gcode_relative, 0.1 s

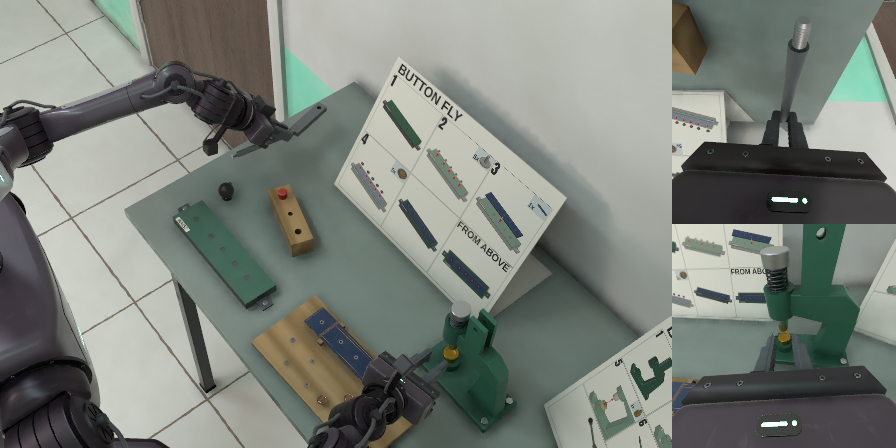R 624 -208 101, 86 31 -41, 34 -94 1, 22. L 641 382 73, 66 2 -75, -3 100 0, 11. Base. Camera 165 -725 1388, 28 52 -80, 88 -47 0

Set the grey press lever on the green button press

T2 G91 G1 X0.0 Y0.0 Z0.0 A0.0 B0.0 C0.0 S0.4
